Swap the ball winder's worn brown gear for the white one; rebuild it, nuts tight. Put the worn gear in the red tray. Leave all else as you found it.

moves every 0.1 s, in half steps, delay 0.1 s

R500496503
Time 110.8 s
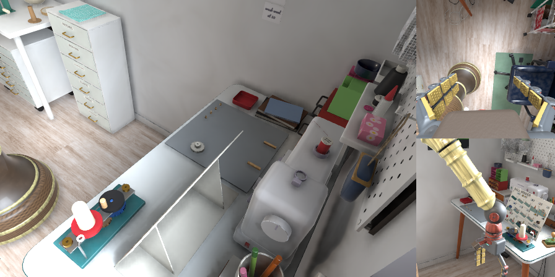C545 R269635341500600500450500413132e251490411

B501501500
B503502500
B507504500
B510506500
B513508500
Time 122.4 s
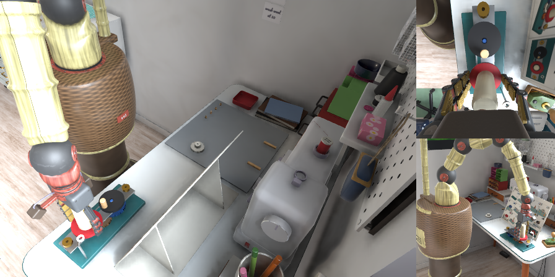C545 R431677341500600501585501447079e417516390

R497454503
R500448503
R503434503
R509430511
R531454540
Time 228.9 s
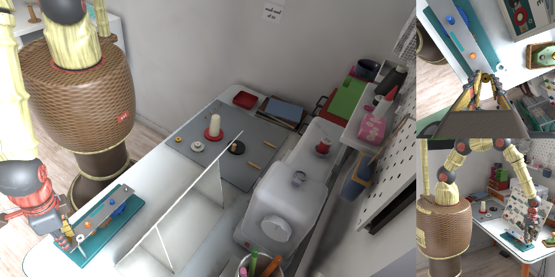C545 R422677327500600500564500424022e411522386

R498496501500400500500
R498496501497400500500
R498496501497406500500
R498496501498440501500
hold
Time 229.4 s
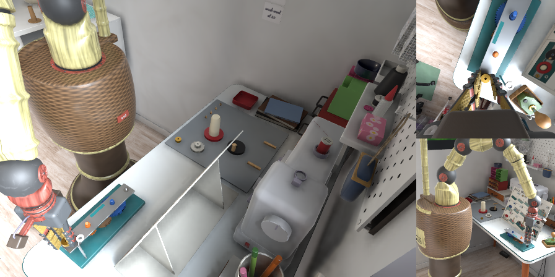C545 R422677327500600500600500495022e411522386

hold
hold
R497494503
R497492503
R498490501
R498488501
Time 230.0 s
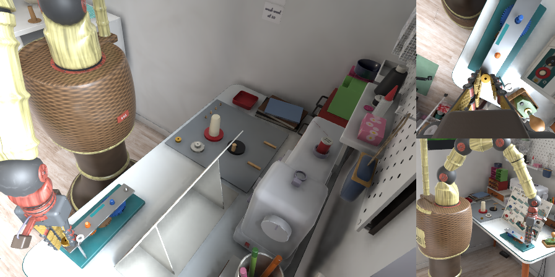C545 R422676327500600500600500496022e411521386

R497488503
R498490501
R500492503
hold
hold
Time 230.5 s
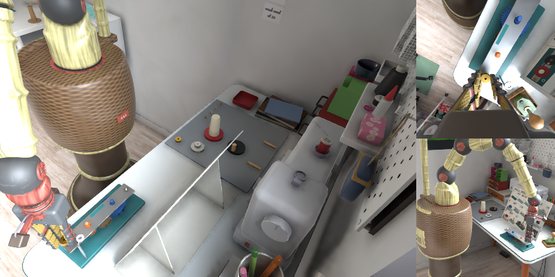C545 R422675327500600500600500496022e411520387

hold
R500480503
R502462509
R513446528500502500500
R526448553502506499500
R540468576502510499500
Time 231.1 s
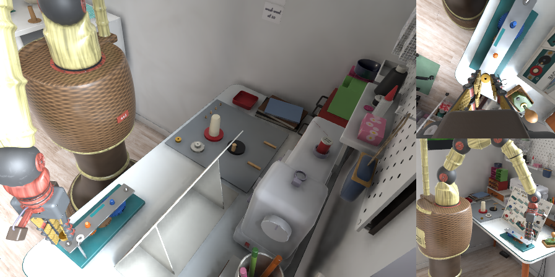C545 R424667330500600500600500495022e412512394

R551494593502510499500
R555508597500510500500
R552508597500512500500
R552506597502512499500
R552506600502512499500
